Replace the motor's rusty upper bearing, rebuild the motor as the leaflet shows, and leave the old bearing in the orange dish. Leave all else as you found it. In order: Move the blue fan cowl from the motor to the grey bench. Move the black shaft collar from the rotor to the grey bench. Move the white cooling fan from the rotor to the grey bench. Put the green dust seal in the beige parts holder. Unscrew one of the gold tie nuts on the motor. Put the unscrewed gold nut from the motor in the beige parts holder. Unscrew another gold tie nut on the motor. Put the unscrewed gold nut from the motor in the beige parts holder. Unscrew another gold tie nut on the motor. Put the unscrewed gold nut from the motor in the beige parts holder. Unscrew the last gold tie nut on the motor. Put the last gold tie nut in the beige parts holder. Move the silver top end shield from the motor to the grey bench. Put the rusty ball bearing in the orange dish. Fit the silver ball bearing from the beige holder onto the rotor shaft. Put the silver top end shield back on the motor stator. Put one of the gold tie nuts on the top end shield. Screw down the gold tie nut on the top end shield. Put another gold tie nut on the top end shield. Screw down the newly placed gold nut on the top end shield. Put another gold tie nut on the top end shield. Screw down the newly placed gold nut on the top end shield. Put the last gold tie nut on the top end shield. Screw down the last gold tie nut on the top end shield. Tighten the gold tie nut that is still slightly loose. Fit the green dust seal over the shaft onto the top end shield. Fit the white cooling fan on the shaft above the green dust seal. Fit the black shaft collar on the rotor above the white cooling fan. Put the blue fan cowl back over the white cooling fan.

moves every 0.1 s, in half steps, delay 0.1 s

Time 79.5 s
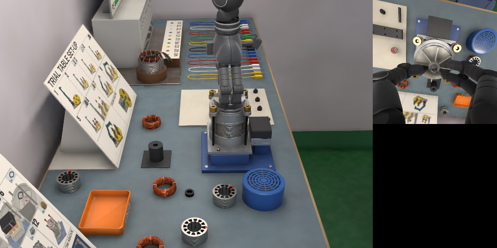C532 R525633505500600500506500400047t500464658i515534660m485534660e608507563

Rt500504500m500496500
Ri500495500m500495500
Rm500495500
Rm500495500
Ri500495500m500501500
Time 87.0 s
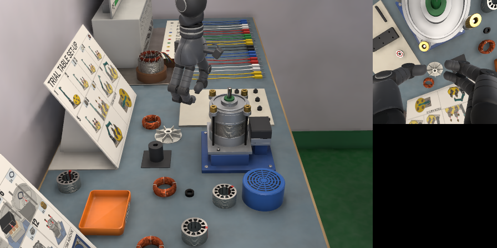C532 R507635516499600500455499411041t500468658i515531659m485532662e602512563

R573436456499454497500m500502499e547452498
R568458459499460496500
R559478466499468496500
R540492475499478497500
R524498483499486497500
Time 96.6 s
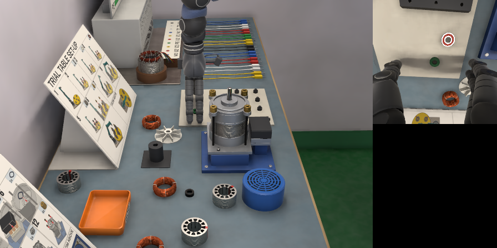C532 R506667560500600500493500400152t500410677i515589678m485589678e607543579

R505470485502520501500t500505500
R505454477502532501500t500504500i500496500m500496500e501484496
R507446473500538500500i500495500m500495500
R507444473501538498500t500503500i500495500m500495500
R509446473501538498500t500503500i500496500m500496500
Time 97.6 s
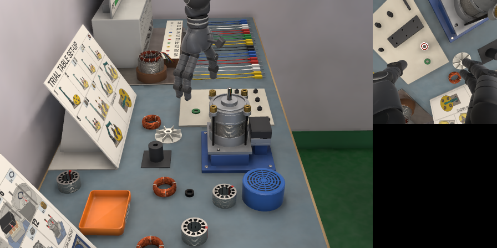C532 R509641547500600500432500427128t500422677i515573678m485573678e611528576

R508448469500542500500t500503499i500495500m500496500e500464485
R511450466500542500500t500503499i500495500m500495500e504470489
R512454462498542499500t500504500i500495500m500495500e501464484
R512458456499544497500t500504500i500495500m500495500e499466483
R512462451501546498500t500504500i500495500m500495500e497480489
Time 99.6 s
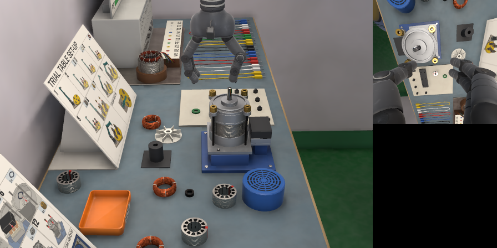C532 R517622516500600500402500520075t500447677i515544678m485545678e610511567

Rt500505500i500495500m500495500
Rt500505500i500495500m500495500
Rt500505500i500495500m500495500
Rt500505500i500495500m500495500
Rt500505500i500495500m500495500
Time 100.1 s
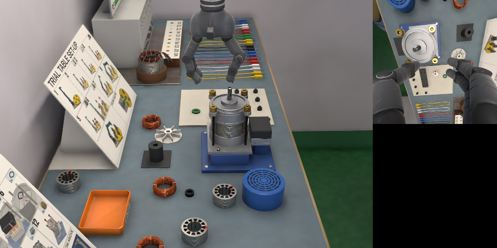C532 R517622516500600500402500520060t500455677i515537678m485538678e610511567

Rt500505500i500495500m500495500
Rt500505500i500495500m500495500
Rt500505500i500495500m500495500
Rt500505500i500495500m500495500
Rt500505500i500495500m500495500
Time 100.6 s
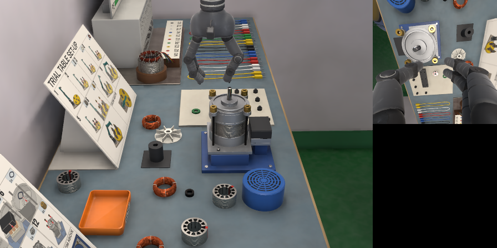C532 R517622516500600500402500520045t500462677i515529678m485530678e610511567

Rt500505500i500495500m500495500
Rt500505500i500495500m500495500
Rt500505500i500495500m500495500
Rt500505500i500495500m500495500
Rt500505500i500495500m500495500
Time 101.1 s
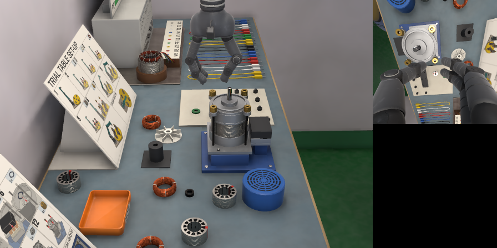C532 R517622516500600500402500520030t500470677i515522678m485523678e610511567

Rt500505500i500495500m500495500
Rt500505500i500495500m500495500
Rt500505500i500495500m500495500
Rt500505500i500495500m500495500
Rt500505500i500495500m500495500
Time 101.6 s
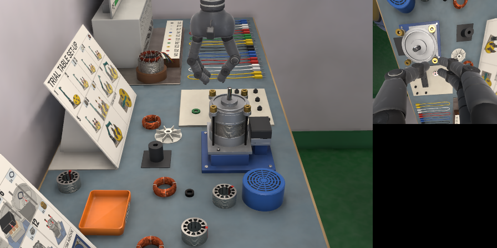C532 R517622516500600500402500520015t500478677i515515678m485516678e610511567

Rt500505500i500495500m500495500
Rt500505500i500495500m500495500
Rt500505500i500495500m500495500
Rt500505500i500496500m500495500
Rt500505500
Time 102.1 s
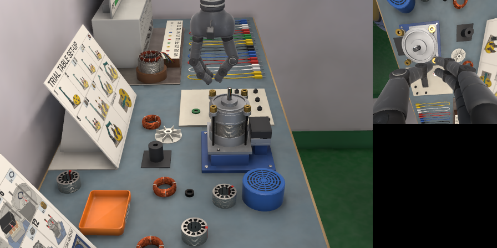C532 R517622516500600500402500520000t500485677i515508678m485509678e610511567

Rt500505500
R503500499t500505500
R503508499t500502499i500498499m500498499
R503518497t500504498i500496498m500496498
R501524496t500505498i500495498m500495498
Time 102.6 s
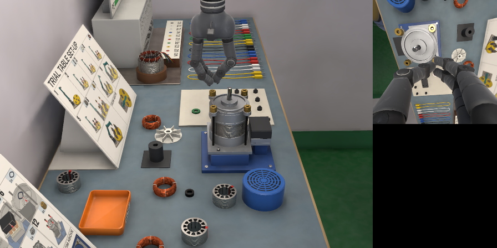C532 R517625516500600500402500520000t500491676i515506678m485506678e610513568

R501524496t500506497i500495498m500495498
R503518497t500501500i500499500m500499500
R503512499
R501512498e496506501
R501512496500494500500t500500499
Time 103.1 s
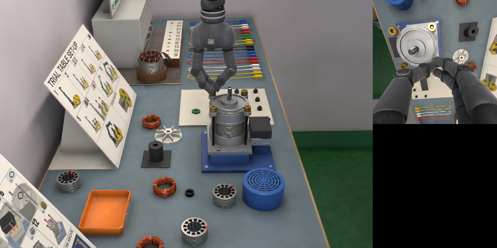C532 R518630517500600500402500520000t500491676i515505678m485505678e608515569

R501512496500482500500t500501499
R501512498500460500500t500504498i500496498m500496498
R500512500500430500500t500505499i500495498m500495498e499496497
R500510500500410500500m500496498e500490494
R500510500500404500500e500490494
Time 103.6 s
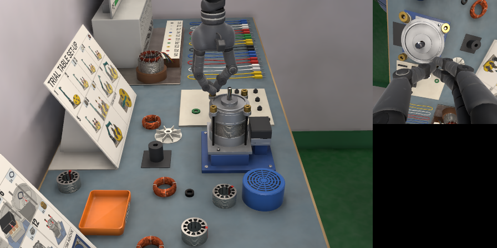C532 R518630517500600500404500471000t500492674i515504677m485504677e608512567

R498510499500404500500e500490494
R498512499500402500500e500490494
R498512499498402499500e500490494
R499512497498402499500e500490494
R499512497499402502500e498490493
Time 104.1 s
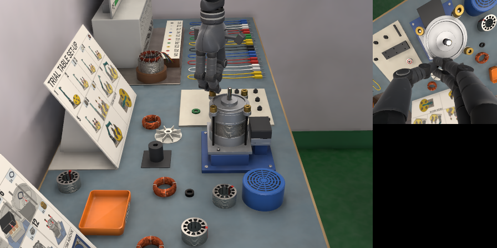C532 R517630517501600500466500406000t500493674i515504677m485505677e608507563

R499512497499402502500e499488491
R499512496498404499500e497490491
R499512496498402499500e497490491
R499512496500404500500e497488491
R502512494500402500500e495488488
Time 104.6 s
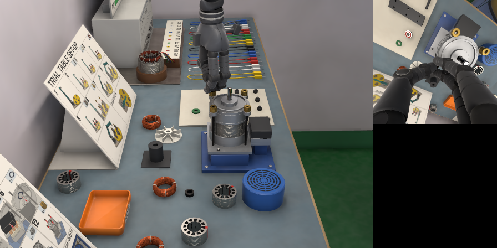C532 R516630517500600500554500416000t500493674i515505677m485505677e608501559

R502512494498402499500e497488489
R504512495498404499500e495488488
R504512495500404500500e495486488
R504512495500402500500e494486486
R504512495498402499500e495486484
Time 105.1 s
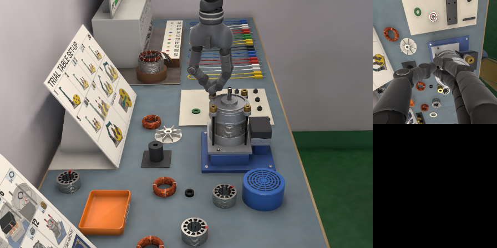C532 R516630516499600500600501493000t500493674i515505677m485505677e608494554

R505512497498404499500e493486483
R505512497500402500500
R505512497501402498500
R507512498501404498500e490484478
R506512500500404500500e493482477
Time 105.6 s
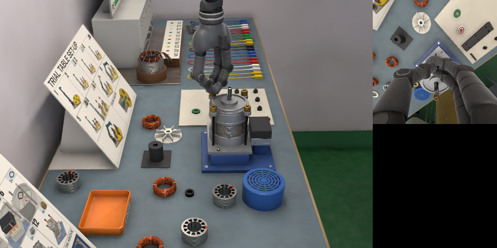C532 R516630516500600500566500575000t500493674i515505677m485504677e607487548

R506512500500406500500
R506512502500408500500e491496489
R506512502500408500500e492504499
R504512501500406500500e492510504
R504512501501408498500e492510504
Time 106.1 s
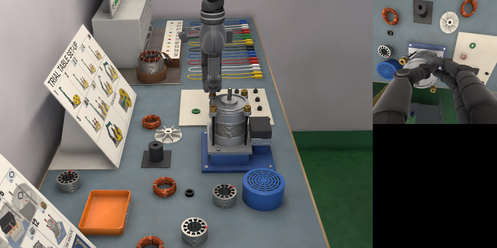C532 R517630515500600499482501598000t500493674i515504677m485504677e607484545

R503512503502412501500e492510504
R501512503502440501500e492508504
R502512501502474501500e491510503
hold
hold
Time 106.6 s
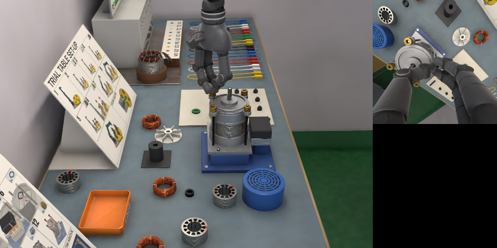C532 R517630516500600500441500581000t500493675i515504677m485504677e607484544

R502498501500506500500e500520519
R500488500500518500500e508536540
R500488500502550501500e506574573
R501492496502580501500i500496498e500608590
R501496496500594500500e497592568
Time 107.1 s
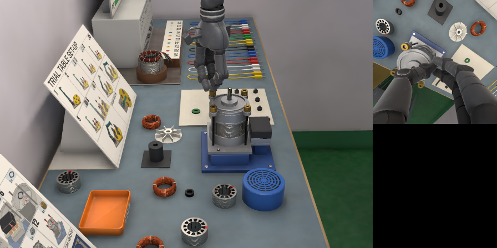C532 R517629516500600499473500596000t500493675i515504677m485504677e609499559

R501498496501598498500
R498496493503598499500
R498498493503598499500
R501498498500596500500t500503499i500497499m500497499e498524514
R502498501500596500500t500499500i500500499m500500501
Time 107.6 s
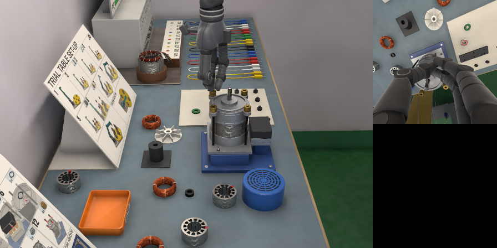C532 R517629516500600499562500578000t500493675i515504677m485505677e609508565

R500498500502594501500i500500499m500499500
R499498497502588501500i500499500m500499500e496516507
R501498498500586500500i500499500m500499499e498504499
R501496498500590500500
R501498498500594500500e497520510
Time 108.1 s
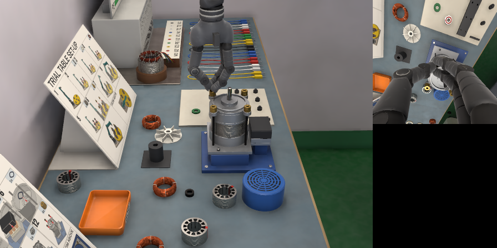C532 R517628516500600500600500502000t500492675i515505678m485505677e609511567

R500498500500596500500
R502498501503596499500
R503498499501596498500e495520509
R503498497500596500500
R503496497502594501500
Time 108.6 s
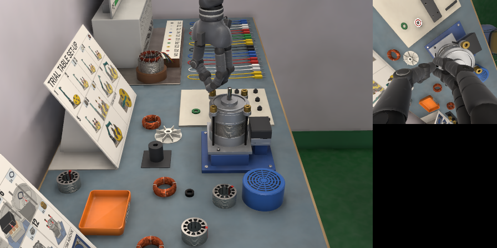C532 R517628517500600500562500421000t500492675i515505678m485505677e609516569

R503498497502592501500e498520508
R503498497500592500500
R503498497500594500500e498518508
R503498499500592500500
R501498496500590500500
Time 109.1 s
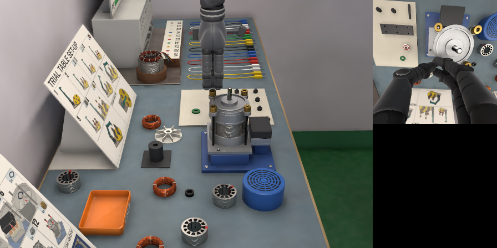C532 R517628517500600500478500403000t500492675i515505678m485505677e608521571

R503498497501592498500e496516505
R501496496500592500500
R502496494500592500500e498514506
R504498495500590500500e499490496
R502498494502588501500e500486494
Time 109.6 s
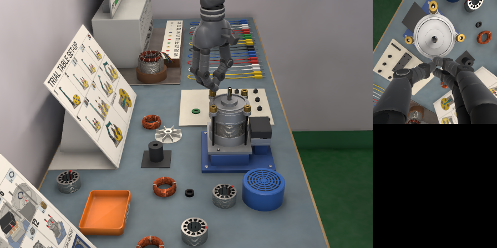C532 R517629517500600500410500456000t500492675i515505678m485505677e608522572

R502496494500588500500e500504500
R501498496500590500500
R501498498500592500500e498518508
R501498496500594500500
R501502496500574500500
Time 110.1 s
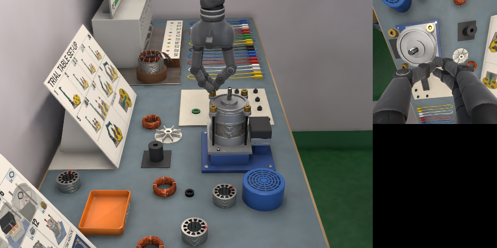C532 R517629516500600500409500541000t500492675i515505678m485505677e608524573

R501510496500536500500
R501512496502504501500e496524507
R501510496502484501500
R501510498500462500500t500502500i500497499m500498499
R500508500500432500500t500504499i500495498m500495498
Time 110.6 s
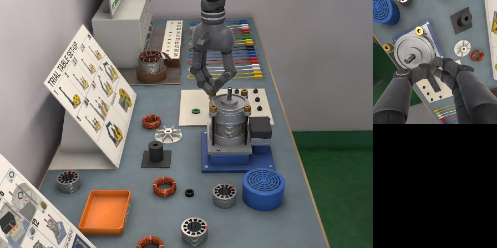C532 R517630516500600500409500543000t500492674i515505678m485505677e607527574

R502508501500412500500e503494499
R502510501500406500500e501490496
R500508500500404500500t500504499e501494498
R500508500500404500500e501494498
R500508500500404500500e501492496
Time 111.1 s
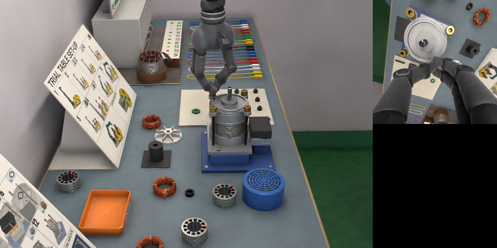C532 R518630517501600500409500459000t500493674i515504677m485504677e607523572

R498508499500402500500e501492496
R498508499499404502500e503494499
R498508499499406502500e503494499
R499508497500404500500e501494498
R499508497500404500500e499492496
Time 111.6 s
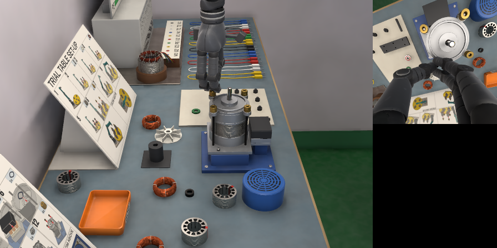C532 R517630517500600500476500403000t500493674i515504677m485504677e607519570

R499508497500404500500e501492496
R499508496500404500500e501492496
R499508496498404499500e501490496
R501508496498406499500e501490496
R501508496500404500500e501492496
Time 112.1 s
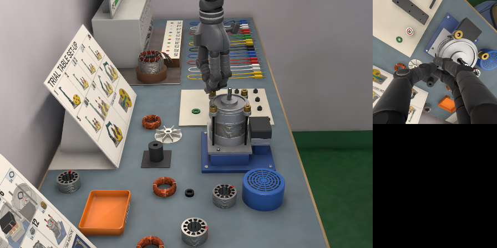C532 R517630517500600500561500421000t500494674i515504677m485504677e608514568

R502508494500402500500e499492496
R502508494498404499500e499490496
R502508494498404499500e500488494
R503508497500404500500e500490494
R504508495500404500500e498490493
